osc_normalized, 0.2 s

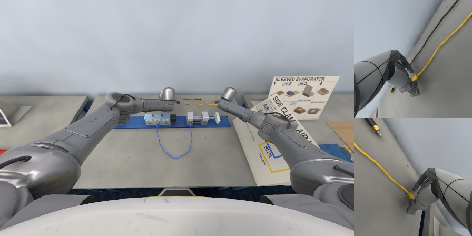R 800 -400 13, 0 -42 -91, 100 -1 0, 14, tips 16 29 122, 18 72 124, 7 47 80, -11 44 71. L 796 121 14, -1 42 -91, -100 0 1, 13, tips 16 -30 122, 18 -72 124, 7 -47 80, -11 -44 71. Base. Head 0 53. Camera 132 -2 713, 59 0 -80, 0 -100 0

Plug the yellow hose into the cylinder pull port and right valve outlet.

[-0.001, 0.001, -0.041, 0.000, 0.000, 0.000, 0.74, 0.000, 0.000, 0.000, 0.000, 0.000, 0.000, 0.000, 0.000, 0.000, 0.000, 0.000, 0.000, 0.001, 0.000, -0.046, 0.000, 0.000, 0.000, 0.74, 0.000, 0.000, 0.000, 0.000, 0.000, 0.000, 0.000, 0.000, 0.000, 0.000, 0.000, 0.000, 0.000, 0.000, 0.000, 0.000, 0.000]
